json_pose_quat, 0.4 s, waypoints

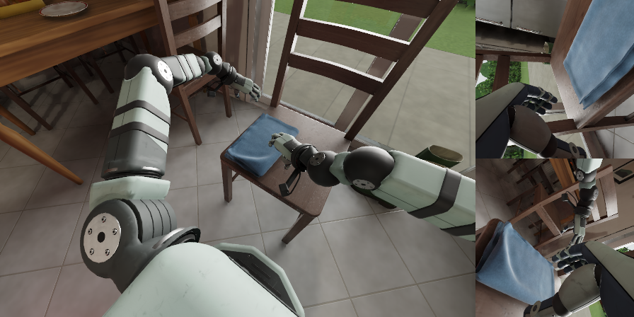R 447 134 608, 30 16 -94, 40 87 28, 70, tips 12 -2 105, 18 81 106, 3 81 105, -10 81 102. L 648 389 583, 46 8 -88, -29 96 -7, 70, tips 13 2 105, 17 -81 105, 3 -81 105, -11 -81 102. Camera 112 44 1051, 46 34 -82, 59 -81 0
{"right": {"position": [0.447, 0.134, 0.608], "rotation": [0.131, 0.224, 0.959, 0.116], "gripper": 0.070, "thumb": [0.012, -0.002, 0.105], "index": [0.018, 0.081, 0.106], "middle": [0.003, 0.081, 0.105], "ring": [-0.010, 0.081, 0.102]}, "left": {"position": [0.648, 0.389, 0.583], "rotation": [0.240, -0.150, 0.959, 0.003], "gripper": 0.070, "thumb": [0.013, 0.002, 0.105], "index": [0.017, -0.081, 0.105], "middle": [0.003, -0.081, 0.105], "ring": [-0.011, -0.081, 0.102]}}

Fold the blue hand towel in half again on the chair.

{"right": {"position": [0.448, 0.039, 0.616], "rotation": [0.110, 0.307, 0.942, 0.084]}, "left": {"position": [0.628, 0.414, 0.588], "rotation": [0.214, -0.210, 0.954, -0.020], "ring": [-0.011, -0.082, 0.102]}}
